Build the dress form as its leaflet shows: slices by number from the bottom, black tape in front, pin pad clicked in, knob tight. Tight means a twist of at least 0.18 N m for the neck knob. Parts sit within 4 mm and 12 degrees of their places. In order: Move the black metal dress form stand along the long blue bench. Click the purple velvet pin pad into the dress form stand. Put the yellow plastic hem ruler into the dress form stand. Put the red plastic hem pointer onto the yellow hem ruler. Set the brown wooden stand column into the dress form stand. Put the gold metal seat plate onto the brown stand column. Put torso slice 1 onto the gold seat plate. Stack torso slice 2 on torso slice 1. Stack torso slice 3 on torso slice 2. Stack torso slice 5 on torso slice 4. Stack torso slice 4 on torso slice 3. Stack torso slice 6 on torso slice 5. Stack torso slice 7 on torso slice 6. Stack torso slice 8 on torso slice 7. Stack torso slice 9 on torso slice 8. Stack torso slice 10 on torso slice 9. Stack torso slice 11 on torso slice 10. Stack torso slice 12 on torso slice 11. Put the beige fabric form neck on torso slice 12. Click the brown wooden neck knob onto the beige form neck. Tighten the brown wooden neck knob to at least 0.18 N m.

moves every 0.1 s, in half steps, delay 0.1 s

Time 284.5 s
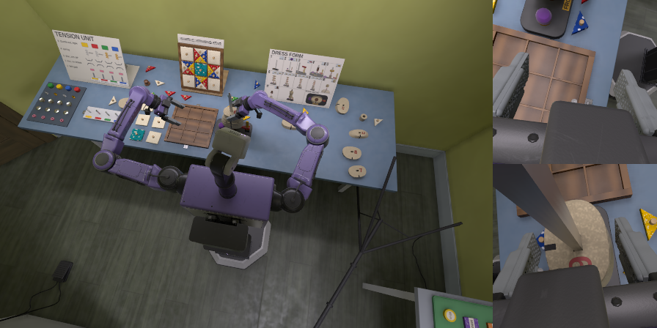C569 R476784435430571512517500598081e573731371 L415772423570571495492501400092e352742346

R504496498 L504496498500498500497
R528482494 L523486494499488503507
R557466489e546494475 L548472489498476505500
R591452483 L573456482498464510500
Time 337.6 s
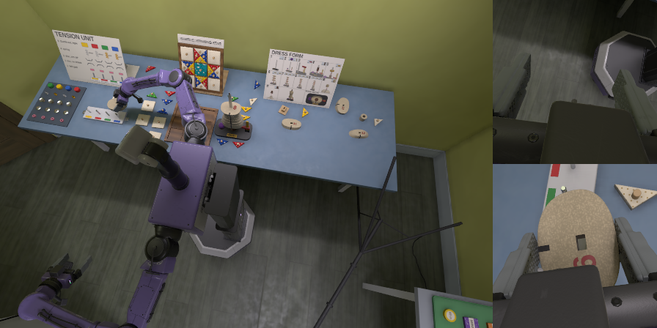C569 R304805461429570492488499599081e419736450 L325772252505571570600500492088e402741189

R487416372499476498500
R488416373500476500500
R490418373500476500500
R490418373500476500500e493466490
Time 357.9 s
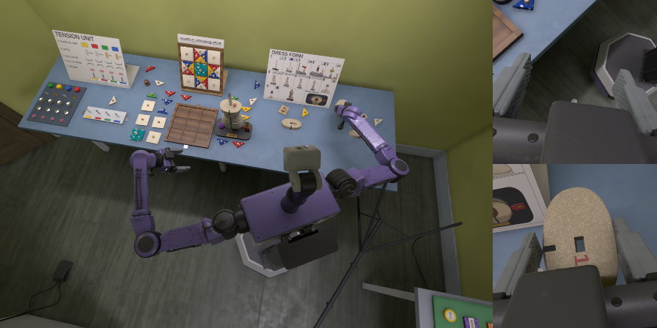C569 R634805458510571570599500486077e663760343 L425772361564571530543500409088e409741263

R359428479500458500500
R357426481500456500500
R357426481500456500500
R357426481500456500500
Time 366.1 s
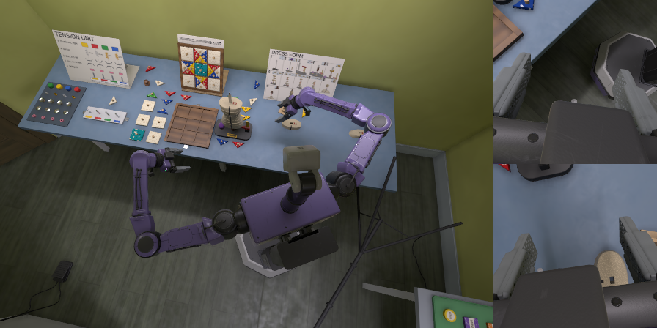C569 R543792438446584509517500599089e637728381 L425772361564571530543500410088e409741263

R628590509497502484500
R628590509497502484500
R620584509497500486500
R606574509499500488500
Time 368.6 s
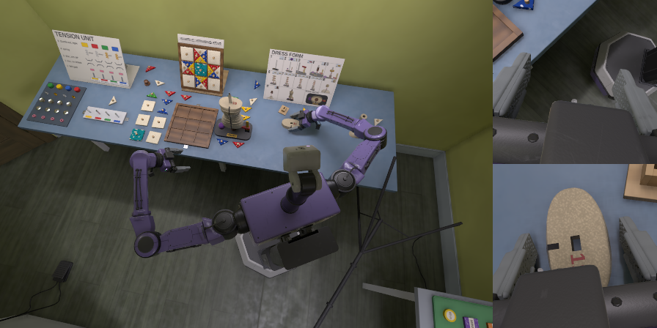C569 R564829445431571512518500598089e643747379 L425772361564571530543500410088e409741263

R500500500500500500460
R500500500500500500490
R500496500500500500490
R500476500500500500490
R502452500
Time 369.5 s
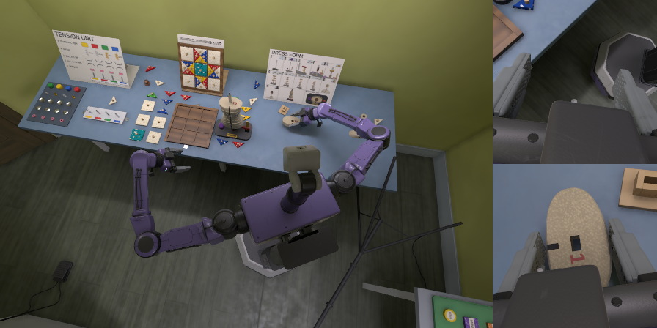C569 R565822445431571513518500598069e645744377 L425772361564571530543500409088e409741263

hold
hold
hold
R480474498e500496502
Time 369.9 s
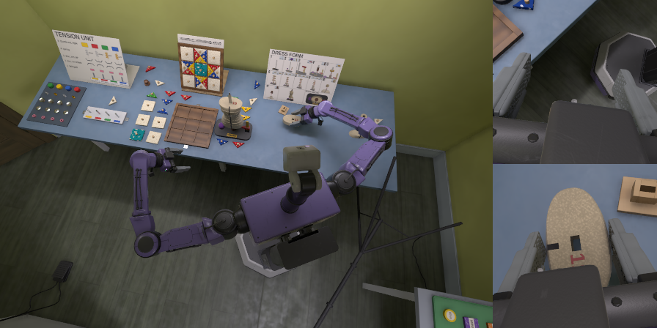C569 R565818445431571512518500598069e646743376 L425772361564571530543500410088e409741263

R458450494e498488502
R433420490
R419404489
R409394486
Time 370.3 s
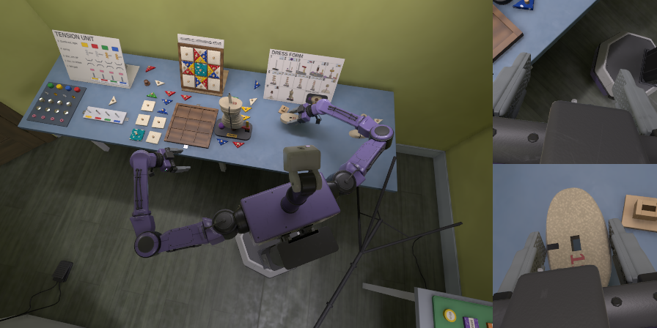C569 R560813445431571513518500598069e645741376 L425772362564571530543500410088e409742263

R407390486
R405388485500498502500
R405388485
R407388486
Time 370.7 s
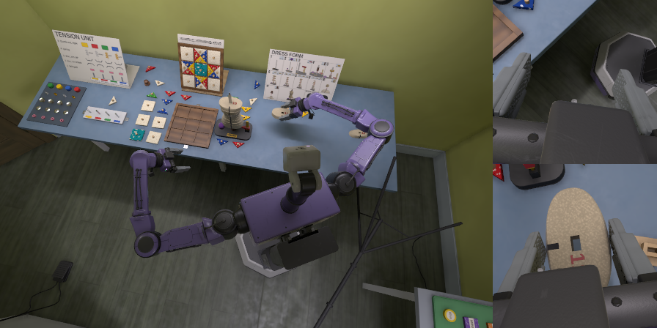C569 R544794442430571512517500598069e642734379 L425772361564571530543500410088e409742263

R407390484e456448522
R409388484e454448520
R409388484e448446519
R409386486e442444519
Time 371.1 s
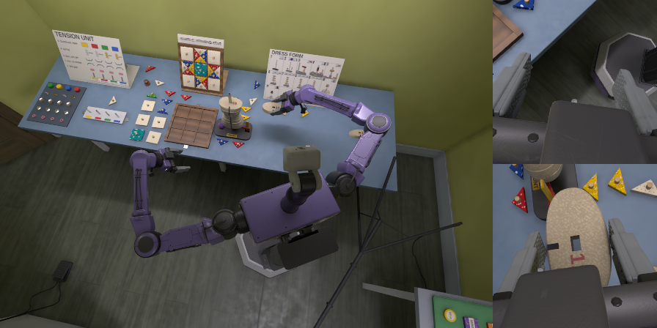C569 R530777440430571512517500599069e635726382 L425772361564571530543500410088e409741263

R407388486e436442516
R405388487e430442514
R405388485e427442511
R405388485e423444509
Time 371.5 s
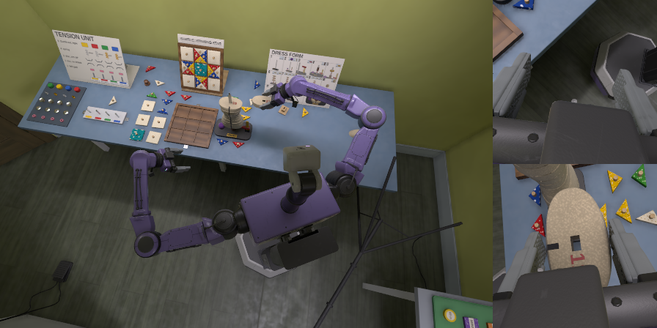C569 R516760438430571512517500599069e626718385 L425772361564571530543500410088e409741263

R405388485e419446505
R407388486e415448502
R407390488e412452498
R407402490e408460498
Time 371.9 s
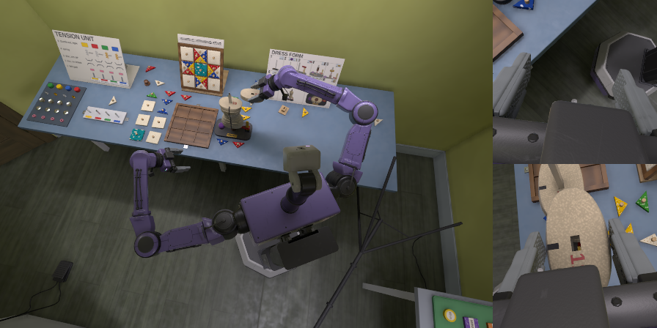C569 R502743435430571512517500599069e614709386 L425772361564571530543500410088e409741263

R406420492e406470498
R408454498e407486502
R411484504
R417510509
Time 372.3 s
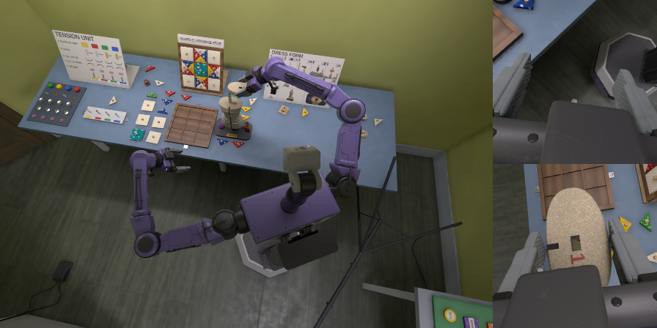C569 R489732434430571512517500599069e599704385 L425772361564571530543500410088e409741263

R427522511
R449520509
R471514505
hold
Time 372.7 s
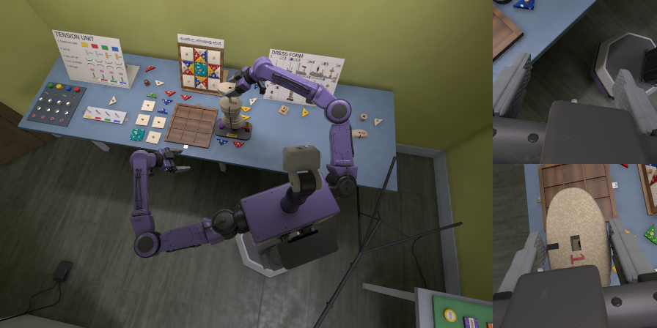C569 R476734435430571512517500599069e587705386 L425772362564571530543500410088e409741263

hold
hold
hold
R500514502
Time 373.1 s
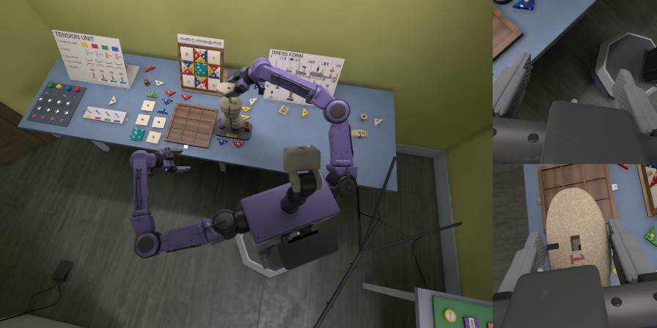C569 R476735435430570512517500599069e586706386 L425772361564571530543500410088e409741263

R500528504
R500538504
R502538502
R500528500
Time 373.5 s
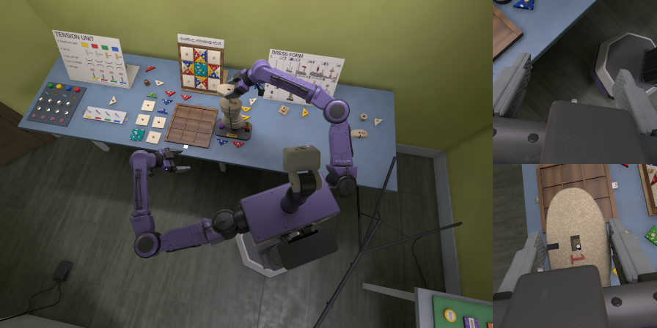C569 R476739436430570512517500599069e586707387 L425772361564571530543500410088e409741263

hold
hold
hold
hold
R502518500
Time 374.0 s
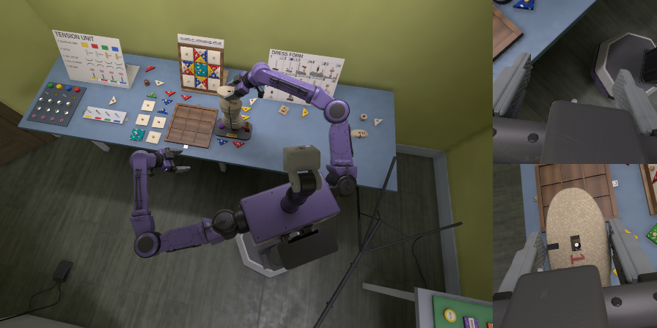C569 R476741436430570512517500599069e587708387 L425772361564571530543500410088e409741263

R502534500
R502548500
R502554502
R502560502
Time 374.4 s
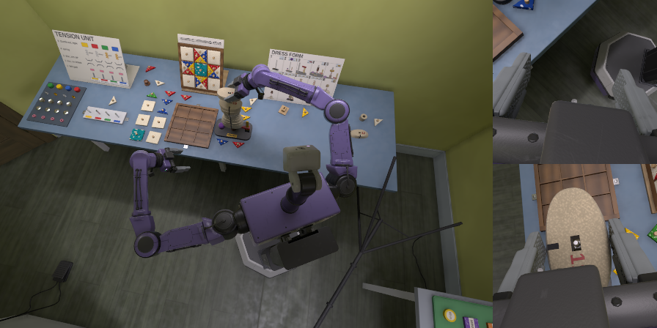C569 R476745436430570512517500599069e587709388 L425772361564571530543500410088e409741263

R500564500e505524512
R500560500e503524512
R500552500e501520510
R500532500e499512506
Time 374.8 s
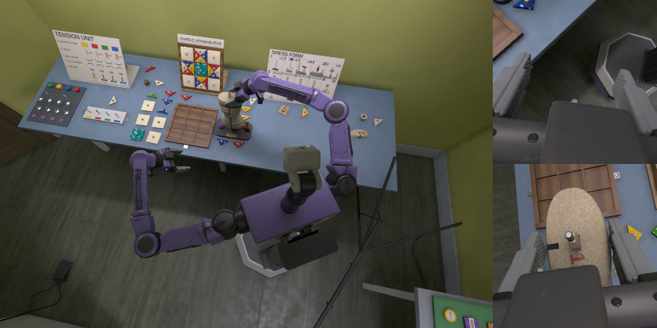C569 R476755436430570512517500599069e588712390 L425772361564571530543500410088e409741263

R500518498e500506502
Re500502500
hold
hold
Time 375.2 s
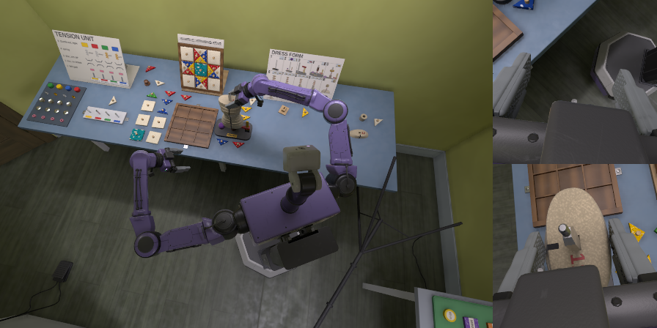C569 R476759436430570512517500599069e588713390 L425772361564571530543500410088e409741263

hold
R500500500500500500520
hold
hold
hold
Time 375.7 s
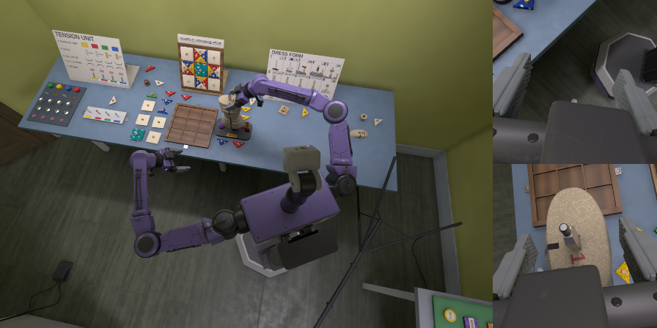C569 R476759436430570512517500599089e588713390 L425772361564571530543500410088e409742263

R514490497
R543474492
R577460487500500500490
R610454484500500498500
R628470483500498496500e620486483
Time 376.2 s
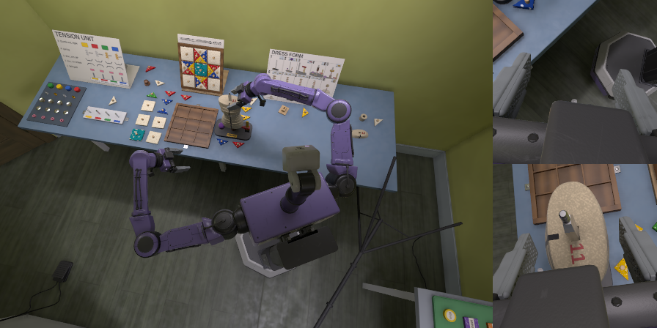C569 R480756435430570512517500599079e593711389 L425773362564571530543500410088e409742263

R640500486501494494500e624504483
R641530491499492492500e622524483
R641550493499490492500
R641558495499490490500
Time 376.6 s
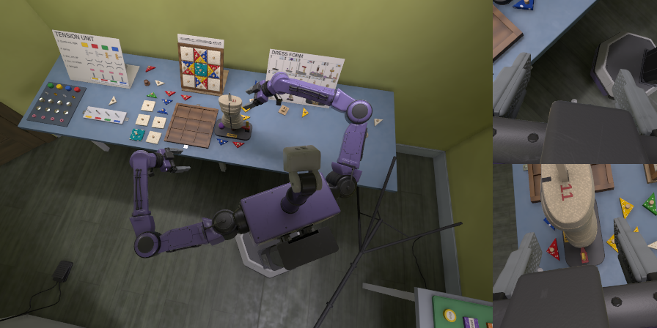C569 R500754433431572512515499599079e611710387 L425772361564571530543500409088e409741263

R643558493499490490500
R645558493499490490500
R645558493499490490500
R645560495499488490500
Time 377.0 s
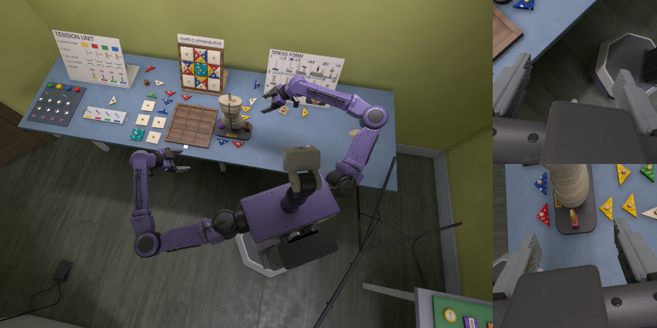C569 R521762433434575508511498599079e628716383 L425772361564571530543500409088e409741263

R645562495499488490500
R645562495499490490500e581560451
R645562493499490490500
R645560495499490490500
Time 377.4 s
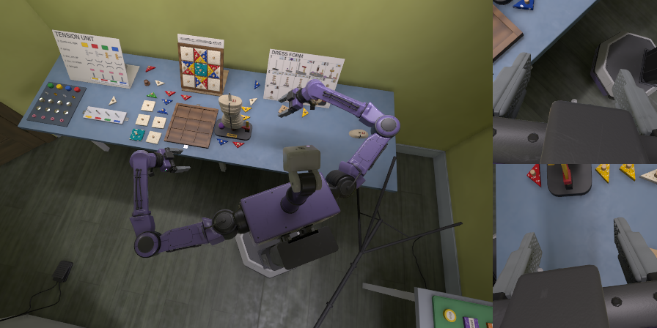C569 R543771432437578505505498600079e642723376 L425772361564571530543500409088e409741263

R645562495499490490500
R645560495499490490500
R645562495499490490500
R645562495499490490500
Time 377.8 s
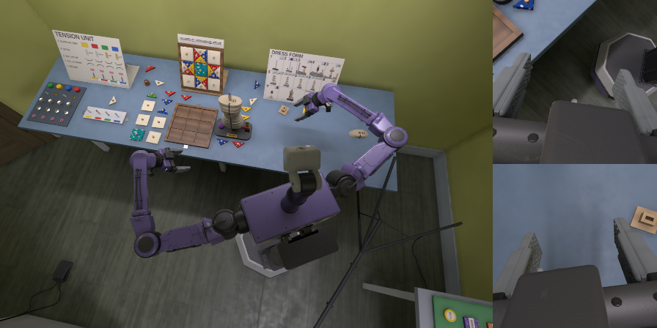C569 R562779432440580502500498600079e652732367 L425772361564571530543500410088e409741263

R645562495499490490500
R645560495499490488500
R645560493499490488500
R647560493499490488500
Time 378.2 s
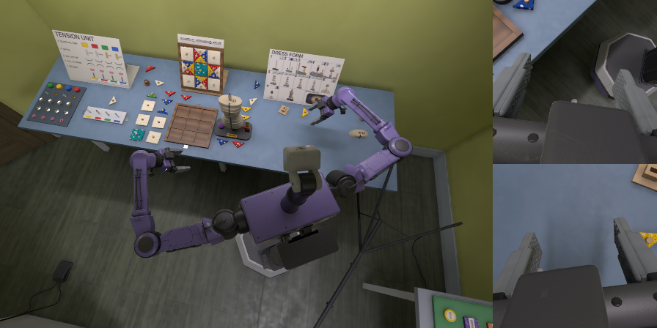C569 R587789432445583499495498600079e658739359 L425772361564571530543500410088e409741263

R647560495499490490500
R647562495499490490500
R645562495499490490500
R645562495499490490500
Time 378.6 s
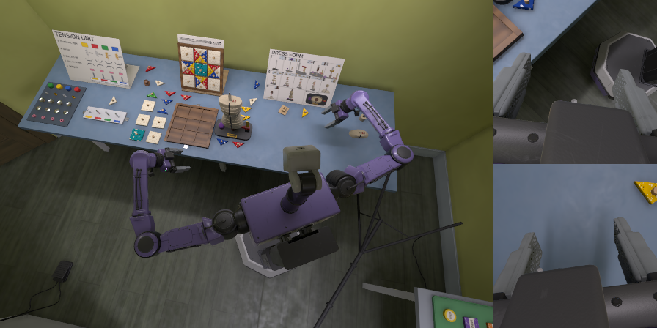C569 R609798431449586496489498599079e661744353 L425772361564571530543500410088e409741263

R645560495501490490500
R647560495501490490500
R645560495501490490500
R637556494499492490500
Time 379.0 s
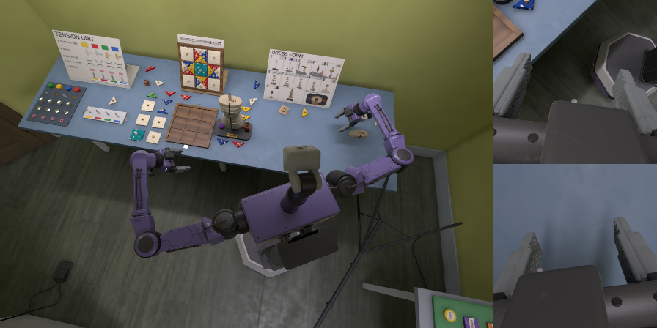C569 R630807431453588493484499599079e662746352 L425772361564571530543500410088e409741263

R623550495499492490500
R595536498
R558522499501496494500
hold
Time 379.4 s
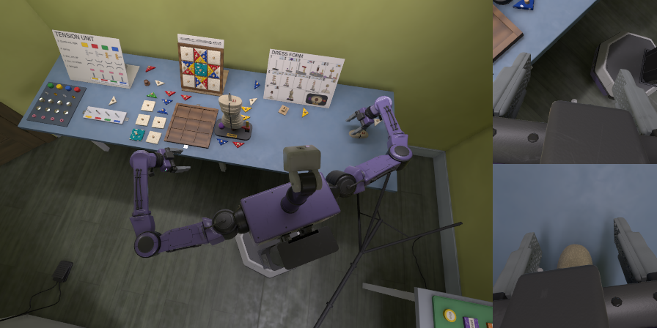C569 R648814430457590491480500598079e661744355 L425772361564571530543500410088e409741263

hold
hold
hold
hold
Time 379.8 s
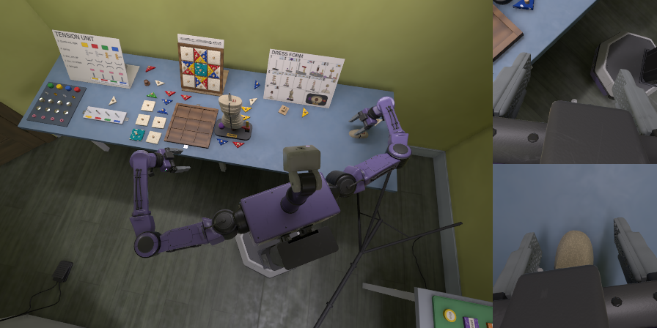C569 R653816430459591491479500598079e660744356 L425772361564571530543500410088e409741263

B502500495
B510500482
R502500500 B520499462
R504504502 L502502506 B529499445
R504506504 L503504512 B534498436
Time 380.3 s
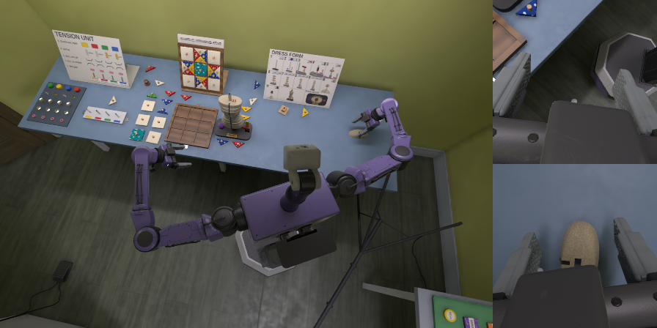C569 R658816428458591493484500599079e662744354 L427772369565571528538501408088e407741273

B535498437
B531498442
B523499458
B513500477
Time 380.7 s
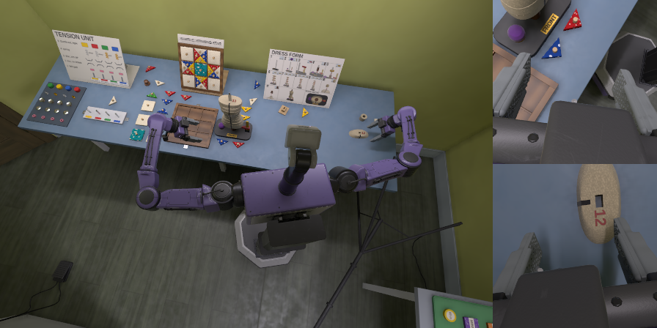C569 R678817419458591500501500600079e669744345 L441773403569571515522500402088e403741310

R498496498 L497498492 B510500494
R496496499 L495498493 B518500501
B529500501
B532500500
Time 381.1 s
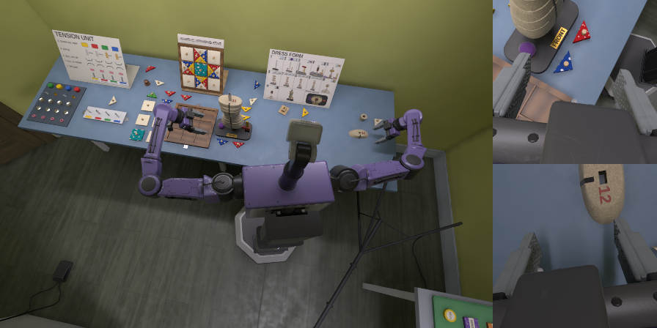C569 R682816418458591503505499600079e670744346 L444772410569571513518501402088e403741321

B522500500
hold
hold
hold
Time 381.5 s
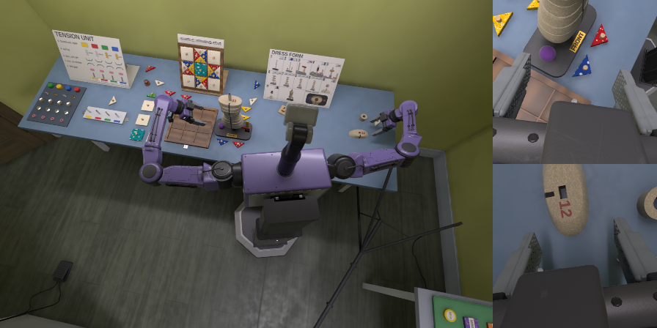C569 R681817431458591501505501600079e669744355 L443774423569571512518499402088e402741330

L499498496
hold
hold
hold
